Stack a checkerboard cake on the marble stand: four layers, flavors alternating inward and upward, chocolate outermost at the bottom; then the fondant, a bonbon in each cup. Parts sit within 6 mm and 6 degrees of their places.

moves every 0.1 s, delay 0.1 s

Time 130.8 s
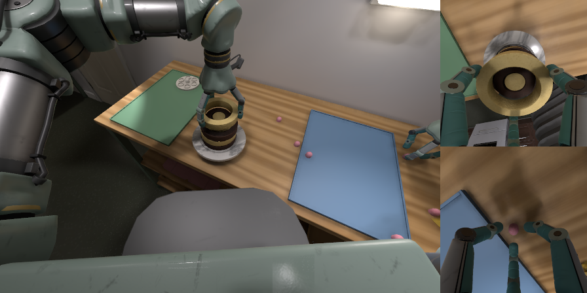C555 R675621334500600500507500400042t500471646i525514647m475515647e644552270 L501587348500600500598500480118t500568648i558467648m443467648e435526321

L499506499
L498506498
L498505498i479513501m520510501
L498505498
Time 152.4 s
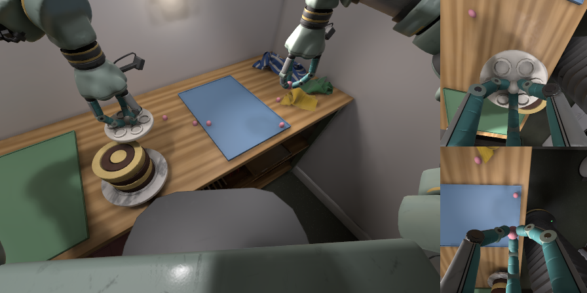C555 R557574366500600500507500400014t500484645i513506646m487507646e605529317 L447578330500600500598500479015t500516646i514491646m487492645e388524296

L572495500500504499500
L572497500500504499500
L572498501
L567500501500503500500
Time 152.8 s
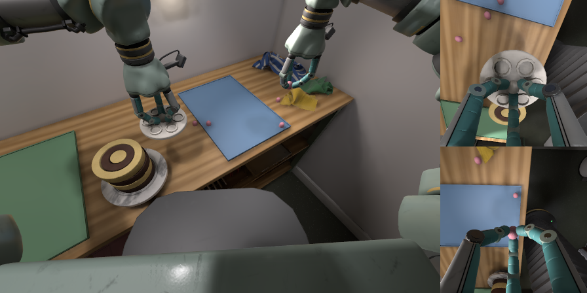C555 R557574366500600500507500400014t500484645i513506646m487507646e605529317 L467577331500600500597500475015t500516646i514491646m487492645e402522307

L558501501501503499500
L544504501
L530506500
L517505500
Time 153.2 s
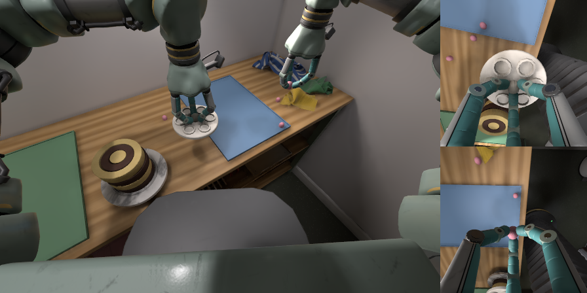C555 R556574366500600500507500400014t500484645i513506646m487507646e605529317 L489578332500600500596500471015t500516646i514491646m487492645e421522316

hold
hold
hold
L499499499t500484492i483511489m518510489
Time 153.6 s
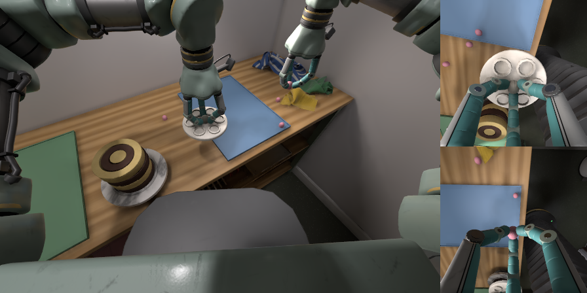C555 R557574366500600500507500400014t500484645i513506646m487507646e605529317 L492579332500600500596500471015t500516646i514491646m487492645e424523317

hold
Rm513490492
hold
hold
L498498499
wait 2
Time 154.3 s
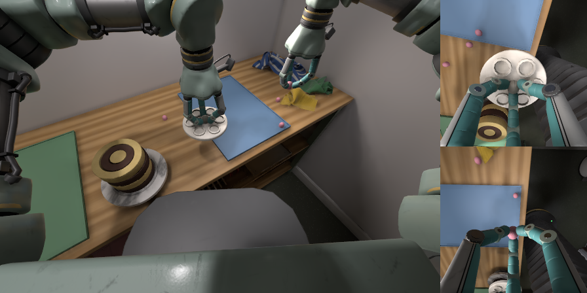C555 R557574366500600500507500400014t500484645i513506646m487507646e605529317 L492579332501600500596500471015t500515646i514491646m488492645e423523317

hold
hold
B500500507
B500500519
B500500533
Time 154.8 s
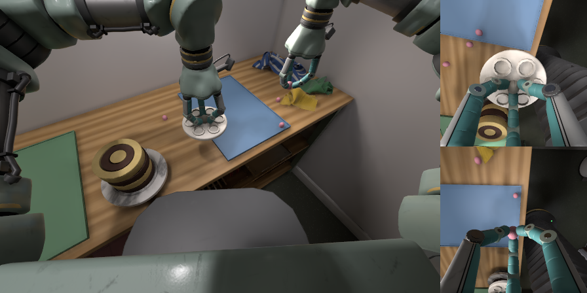C555 R557574366500600500507500400014t500484645i513506646m487507646e605529317 L492579332500600500596500471015t500515646i514491646m488492645e423523317

B500500546
B500500558
B500500568
B500500575
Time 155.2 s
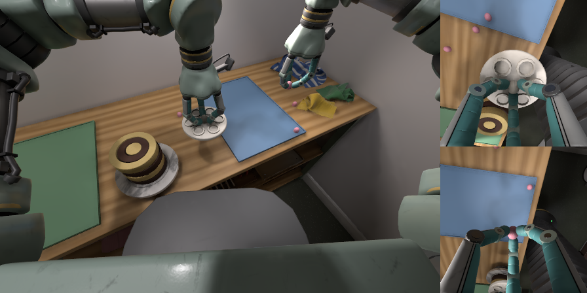C555 R556574366500600500507500400014t500484645i513506646m487507646e605529317 L492579333500600500596500471015t500515646i514491646m488492645e423523317

B500500580
B500499582
B500499582
B500500579
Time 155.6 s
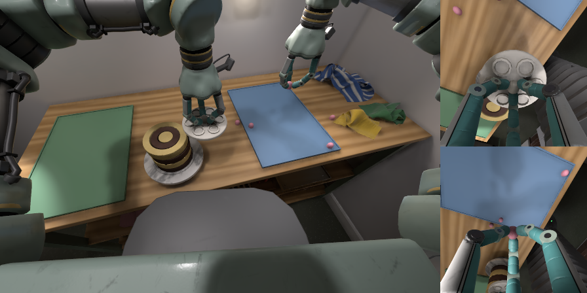C555 R557574366500600500507500400014t500484645i513506646m487507646e605529317 L492579332501600500596500471015t500515646i514491646m488492645e423523317

B500500573
B500500564
B500500554
B500500542
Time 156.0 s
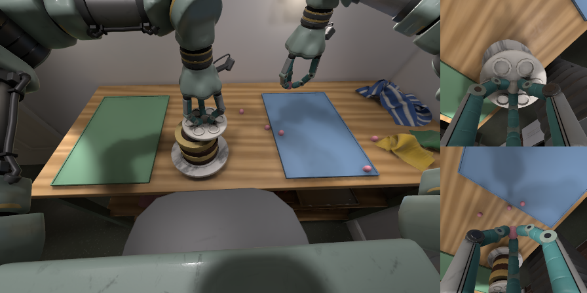C555 R557574366500600500507500400014t500484645i513506646m487507646e605529317 L492579332501600500596499471015t500515646i514491646m488492645e424523317

B500500528
B500500514
L500498498500500501500
hold
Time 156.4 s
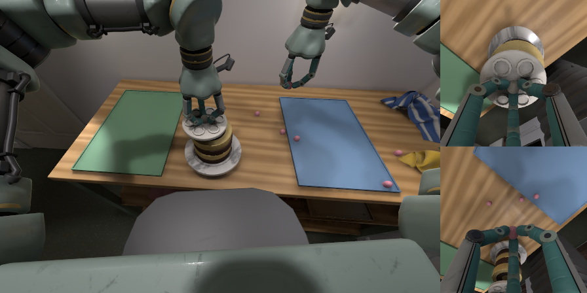C555 R557574366500600500507500400014t500484645i513506646m487507646e605529317 L492579332501600500596499471015t500515646i514491646m488492645e423523317

hold
L499499499
hold
hold
L505494501t500484491m517509490
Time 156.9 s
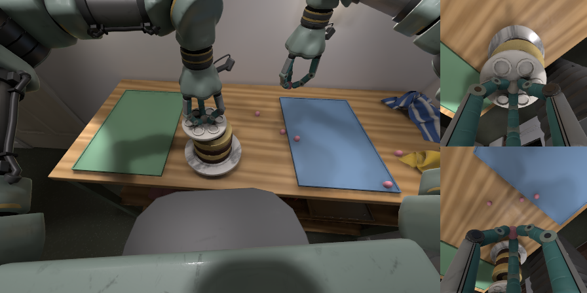C555 R557574366500600500507500400014t500484645i513506646m487507646e605529317 L492579332500600500596500471015t500515646i514491646m488492645e424523317

L511492502
L514501502
L511513501
L506518500t500484491i482512488m518510489
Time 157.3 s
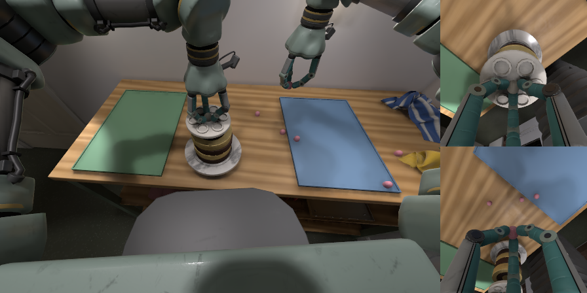C555 R557574366500600500507500400014t500484645i513506646m487507646e605529317 L495579333500600500596500471015t500515646i514491646m488492645e426522318

L502514500
hold
hold
hold
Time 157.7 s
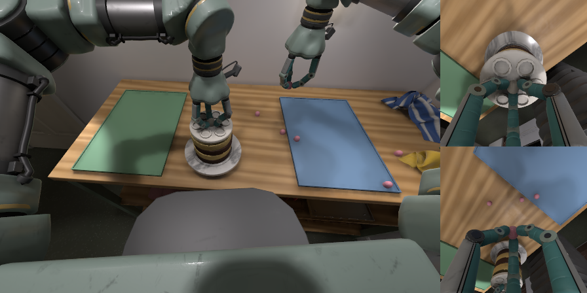C555 R557574366500600500507500400014t500484645i513506646m487507646e605529317 L497584334500600500596500471015t500515646i514491646m488492645e428525319

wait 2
L499499499
L499501499
L499502500
L499503500
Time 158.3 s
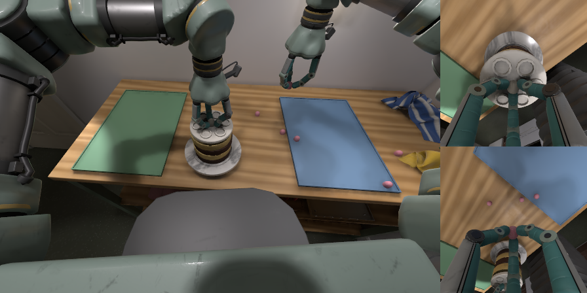C555 R557574366500600500507500400014t500484645i513506646m487507646e605529317 L497584334500600500596500471015t500515645i514491646m488492645e428526319

Rt501512493m512490492 L499503499
L500504499
L500504498
Rt501513493i486491491m513489491 L500504498
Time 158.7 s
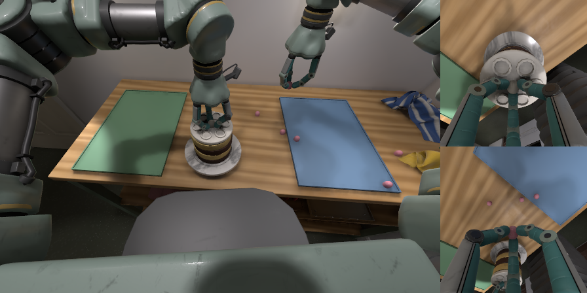C555 R557574366500600500507500400014t500484645i513506646m487507646e605529317 L497586334500600500596500471015t500515645i514491646m488492645e428527320

Rt501515492i485490490m515489490 L499504498
Rt501515492i484489489m516488489
Rt501516492 L499498499t500483491i481513488m519511489
Rt501516492
Rt501516492
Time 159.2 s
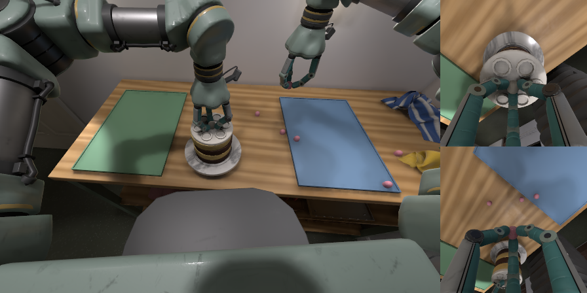C555 R557574366500600500507500400013t500484645i512506645m487507645e605529317 L497587334500600500596500471015t500515645i514491646m488492646e428527320

Rt501515492
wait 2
L498498498t500485492i483511489m516510490
Lt500494497i493505496m507504496
Lt500501500i501500500m499500500
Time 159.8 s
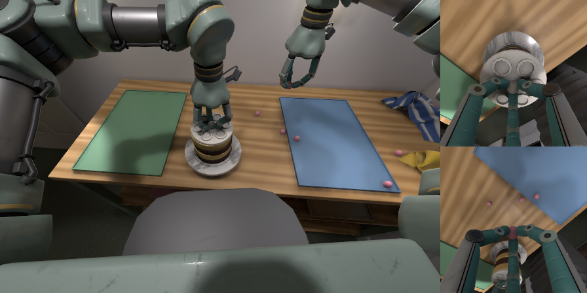C555 R557574366500600500507500400013t500484645i512506645m487507645e605529317 L497587334500600500596500471015t500515646i514491646m488492646e428527320

L499497499t500502500i501499500m498499500
L499491499t500503500i502499500m498499500
R498499498 L497483498t500503500i503498500m497498500
R493498495 L488471497t500505500i504498500m495497500
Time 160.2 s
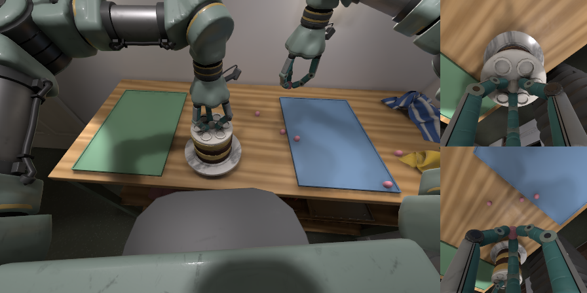C555 R557574366500600500507500400013t500484645i512506645m487507645e605529317 L497585334500600500596500471021t500519646i517490646m485490646e428526319

R486498492500501500500 L476463496m495498500
R472498486 L457466494m496499500
R460497482500502500500 L440475492t500502501
R449496476 L430488490
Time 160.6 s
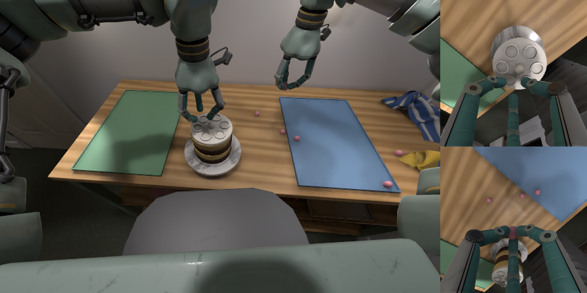C555 R549574363500600500506500400013t500484645i512506645m487507645e602529318 L485574332500600501596500471030t500523646i520488646m480488646e417519314

R442495472500502500500 L427496490i501500500
R440495469500502500500 L428501489
R439495469500502500500 L429503490m499500501
R439496470500502500500 L429504489
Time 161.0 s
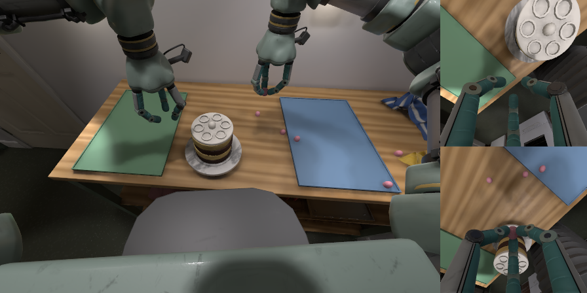C555 R531573354500600500503500400013t500484645i512506645m487507645e593529323 L462574329500600501596500471031t500524647i521488646m480488646e397520302

R438497470 L430504489
R438498470500502501500 L430505488
R439499469500502501500e448506515 L432504489
R439501469e446508513 L440503490
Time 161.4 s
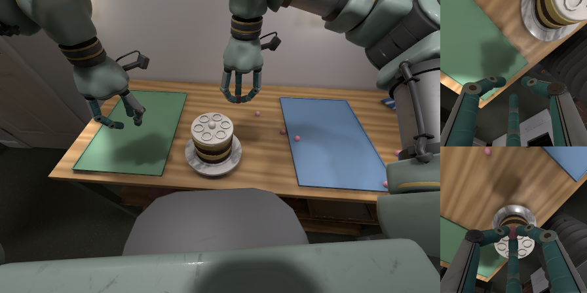C555 R513572345500600500502500400013t500484645i512506645m487507645e581528327 L442576326500600501596500471032t500524647i521488646m479488647e384523291

R441504470500502500500e444510511 L450502492
R446510473e448511508 L463501494
R456517477500502500500 L475500497
R471522484 L487499498
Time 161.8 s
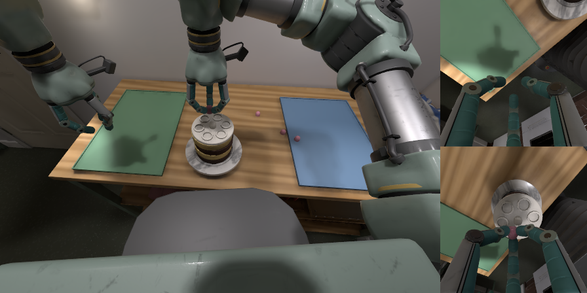C555 R494574336501600501500501400013t500484645i512506645m487507645e564531331 L425577324501600500596500471032t500524647i521488646m479488647e374526278

R485523491500502501500
R496518496
R500511498
hold
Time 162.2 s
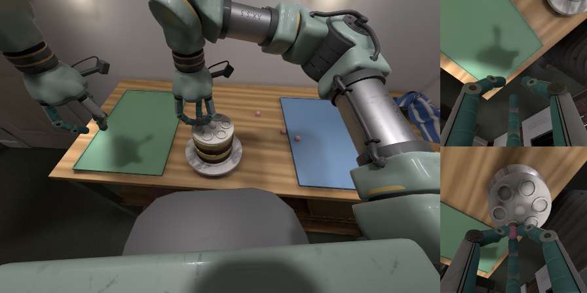C555 R488582332500600500498500400013t500484645i512506645m487507645e557537332 L423577323500600500596500471032t500524647i521488646m479488647e372526275

hold
hold
R501499499
hold
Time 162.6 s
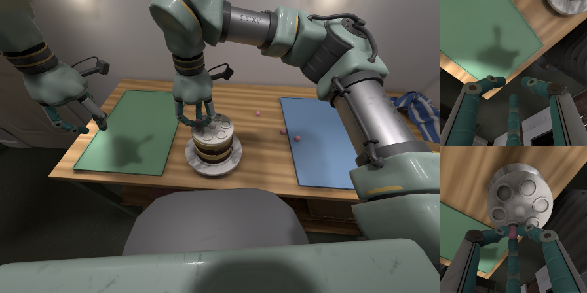C555 R488582333500600500498500400013t500484645i512506645m487507645e557538332 L423577323500600500596500471032t500524647i521488646m479488647e373526275

hold
Rt501515492i485489490m516489490
hold
L503498499
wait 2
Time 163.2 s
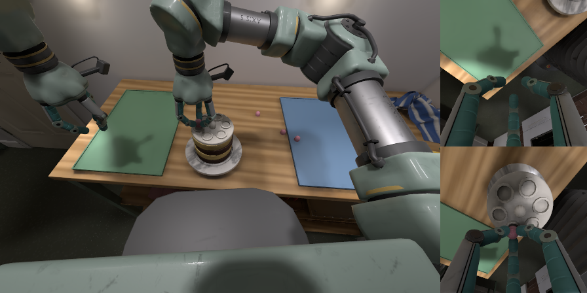C555 R488582333500600500498500400013t500484645i512506645m487507645e557538332 L423577323500600500596500471032t500524647i521488646m479488647e373526275

hold
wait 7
R501501498
R500503498
R500505498
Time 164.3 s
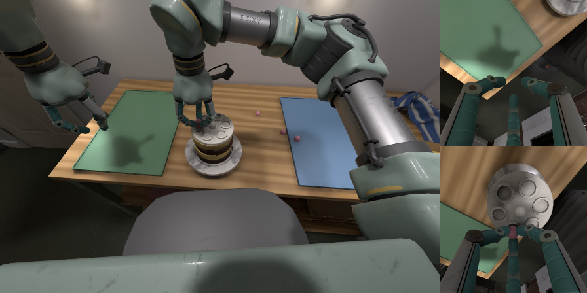C555 R488583332500600500498500400013t500484645i512506645m487507645e557538332 L423577324500600500596500471032t500524647i521488646m479488647e373526276

R500505499
R501506499
R501506498
R502505498
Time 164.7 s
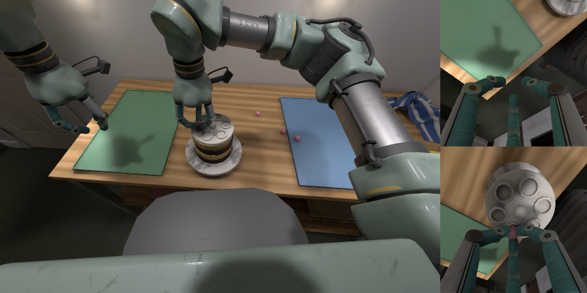C555 R488585332500600500498500400013t500484645i512506645m487507645e557540333 L423577324500600500596500471032t500524647i521488646m479488647e373526276

R502504498
R501499499
hold
hold
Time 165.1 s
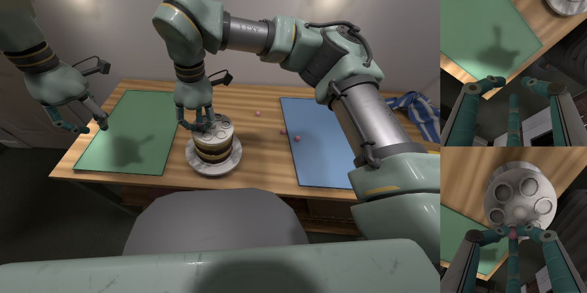C555 R488586332500600501498501400013t500484645i512506645m487507645e557540333 L423577324500600500596500471032t500524647i521488646m479488647e373526276

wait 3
Rt501514493i486489491
R501498499t500507497i493495496m508495496
Rt500499500i500501500m499500500
Rt500498500i501501500m499501500
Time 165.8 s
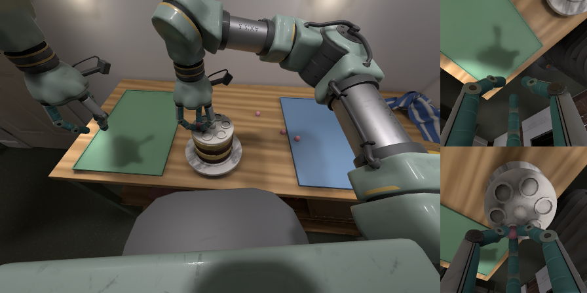C555 R488585332500600500498500400014t500484645i513506645m487507646e557540333 L423577324500600500596500471032t500524647i521488646m479488647e373526276

R502496498t500497500i502501500m498501500
R501490498i502501500m498501500
R502480498
R505465500i504502500m497502500
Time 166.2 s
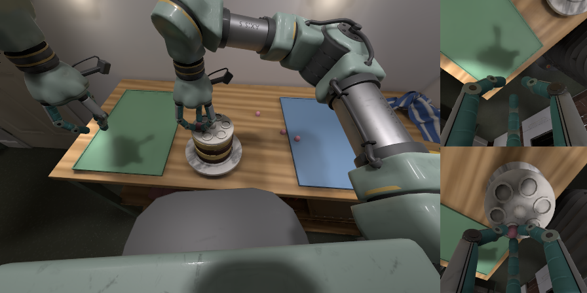C555 R488584332500600500498500400020t500481645i515508646m485509646e557539333 L423577324500600500596500471032t500524647i521488646m479488647e373526276

R513454502t500498501i504503501m497502501
R530454506
R548464509t500498501m498501501
R563484512
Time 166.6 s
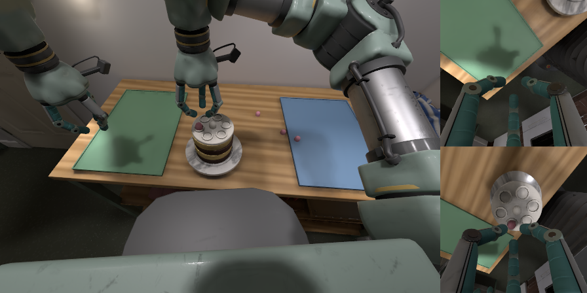C555 R493571334500600501498501400026t500479646i519510646m482511647e560530331 L423577324500600500596500471032t500524647i521488646m479488647e373526276

R571501513t500499500
R572516514e565516490
R570524513e562523488
R569527512e560523484
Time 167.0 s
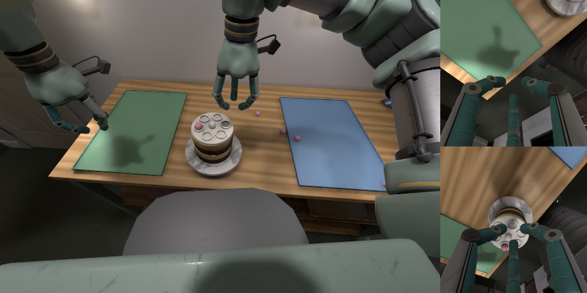C555 R515571339499600500498500400028t500478646i519511647m481511647e580528328 L423577324500600500596500471032t500524647i521488646m479488647e372526276

R569527511
R569527512
R569528512
R568530512
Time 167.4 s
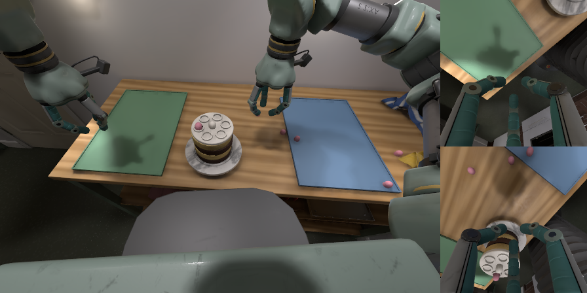C555 R540581344499600500498500400028t500478646i519511647m481511647e605537320 L423576324500600500596500471032t500524647i521488646m479488647e372526275

R567531512
R566531512
R565532512
R561536512500500499500
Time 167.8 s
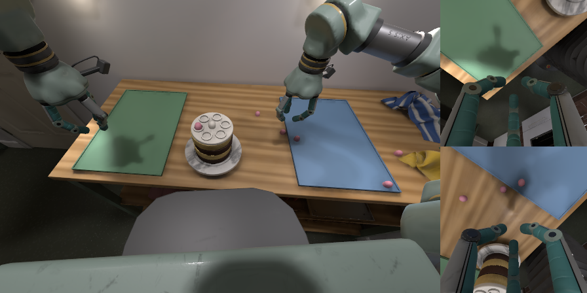C555 R559591348499600500498500400028t500478646i519511647m481511647e616542312 L423576324500600500596500471032t500524647i521488646m479488647e372526275

R555541511
R543544508
R530543505
R517535503
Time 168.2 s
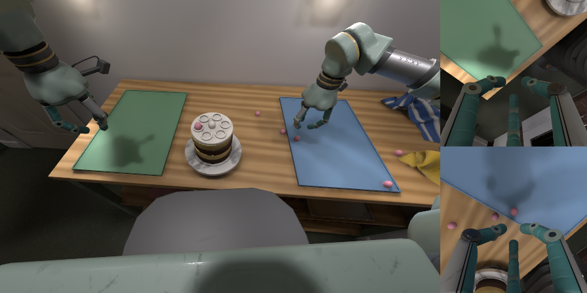C555 R577606352500600500498500400028t500478646i519511647m481511647e627550302 L423576324500600500596500471032t500524647i521488646m479488647e372526276

R507525501500500500500
R502513500
hold
hold
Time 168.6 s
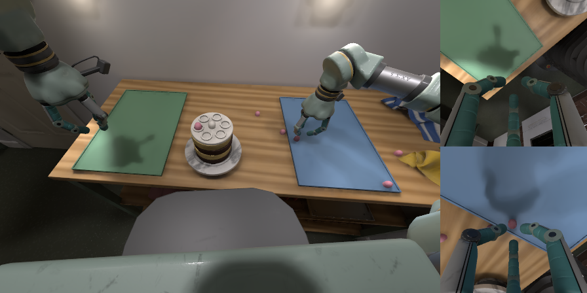C555 R579613353500600499498499400028t500478646i519511647m481511647e628553301 L423576324500600500596500471032t500524647i521488646m479488647e372526276

hold
hold
hold
R499498499
R498498499
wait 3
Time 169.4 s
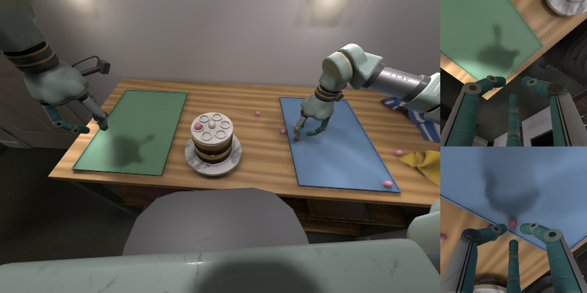C555 R579613353500600500498500400028t500478646i519511647m481511647e628553302 L423576324500600500596500471032t500524647i521488646m479488647e372526276

hold
R499505500t500493501i506504500m494504500
R498512500
R497520500t500494500
R497523500
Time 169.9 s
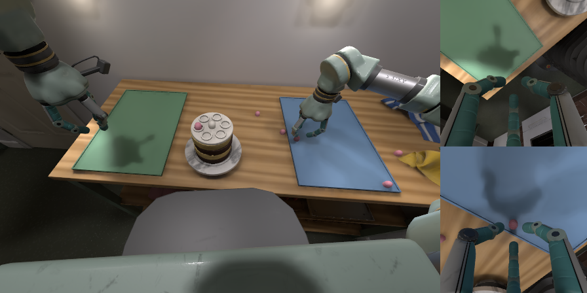C555 R579615353500600499498499400039t500472647i524514647m477514647e627554302 L423576324500600500596500471032t500524647i521488646m479488647e372526276

R498521500
R499515500
R500508499
hold
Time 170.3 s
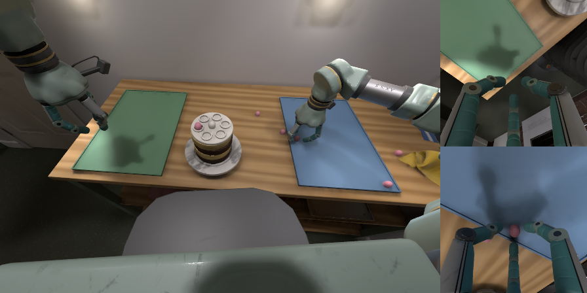C555 R578622353500600499498499400042t500471646i525514647m475515647e627558303 L423576324500600500596500471032t500524647i521488646m479488647e372526275

hold
hold
Rt500504500i496498500m504497500
Rt500512500i490494500m511493500
Ri490494500m511493500
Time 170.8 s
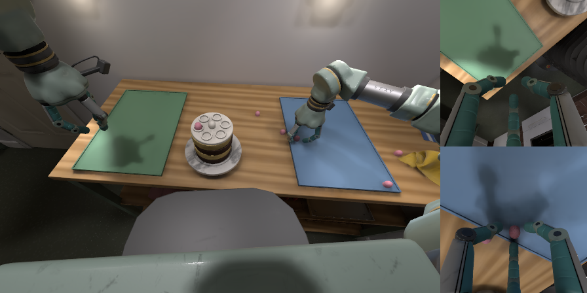C555 R578623353500600500498500400041t500471646i524514647m476514647e627559303 L423576324500600500596500471032t500524647i521488646m479488647e372526276

Rt500504500i498499499m503498499
Rt500507497i489494495m511494495
Rt500503500i497498500m502499500
Rt500506498i493496497m508496497
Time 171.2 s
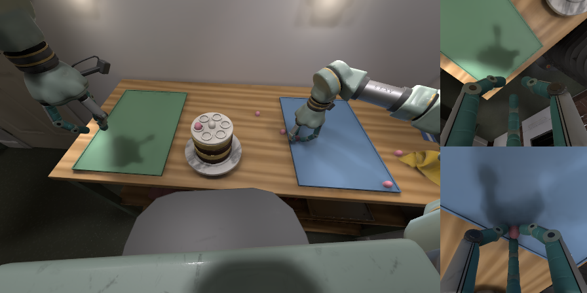C555 R578623353500600500498500400020t500481646i516509646m485508646e627559302 L423576324500600500596500471032t500524647i521488646m479488647e372526276

Rt500512494i485491491m516491490
R500498499t500517490i479488485m522487484
R499492499t500514493i482490489m518490488
R498482499t500512494i484491490m516491490
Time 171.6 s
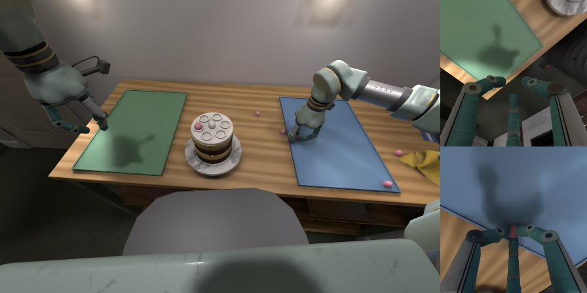C555 R578623353500600499498499400011t500485645i512507644m489506645e627558302 L423576324500600500596500471032t500524647i521488646m479488647e372526276

R497465498500499500500
R495451497500498500500
R491439495500497500500
R485435493500496500500
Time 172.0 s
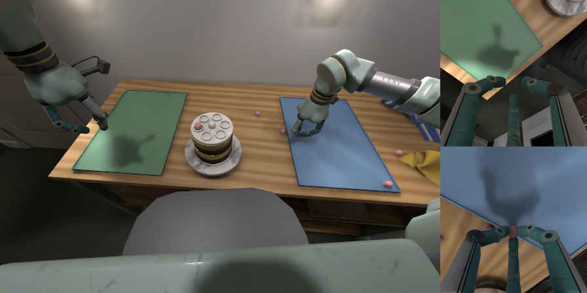C555 R577614353500600500499500400012t500485645i512507644m489506645e627554303 L423576324500600500596500471032t500524647i521488646m479488647e372526275

R476434490500496500500
R467438488500496500500
R456445484500496500500
R449454482500496500500
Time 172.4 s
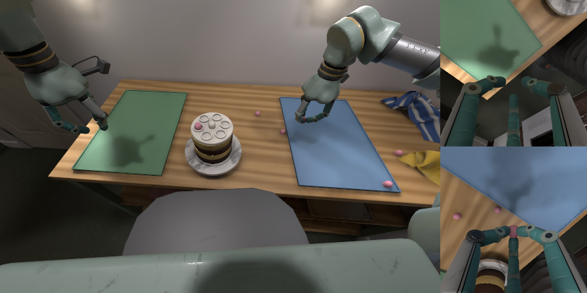C555 R571593350500600500503500400012t500485645i512507644m489506645e624543305 L423576324500600500596500471032t500524647i521488646m479488647e372526276

R442465480500495500500
R438474479500495500500
R435481479500495500500
R434484479499495500500
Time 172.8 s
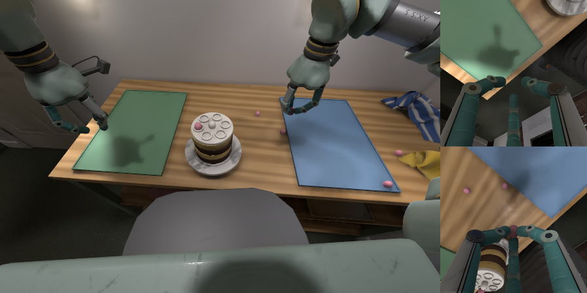C555 R550580344500600500509500400012t500485645i512507644m489506645e610535315 L423576324500600500596500471032t500524647i521488646m479488647e372526276

R434484478500495500500
R434483478500495500500
R433484476500496501500
R433486476500496501500
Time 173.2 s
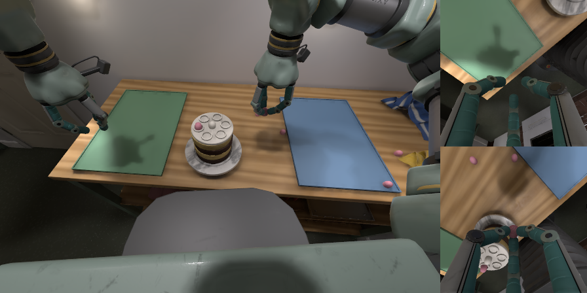C555 R531575337501600500514500401012t500485645i512507644m489506645e597531322 L423577324500600500596500471032t500524647i521488646m479488647e372526275

R433490477500496501500e435497520
R434494478500495500500e434499517
R439505479
R447517482500496501500
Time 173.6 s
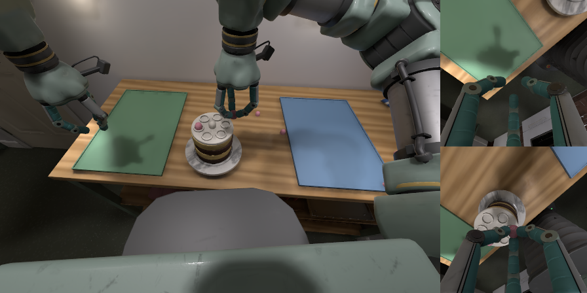C555 R506572329501600500519500402012t500485645i512507644m489506645e571529330 L423577324500600500596500471032t500524647i521488646m479488647e373526276

R464526487500497501500
R480529493500497501500
R493522497500498501500
R499514499
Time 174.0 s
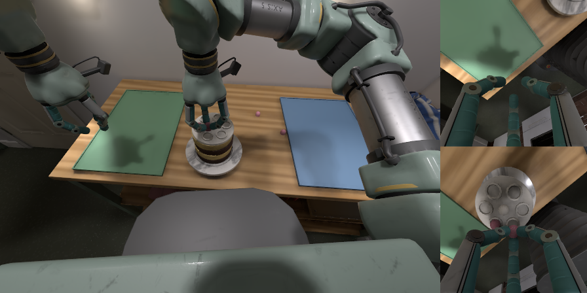C555 R494580325501600500523500403012t500485645i512507644m489506645e562536332 L423577324500600500596500471032t500524647i521488646m479488647e373526276

R501506499
hold
hold
hold
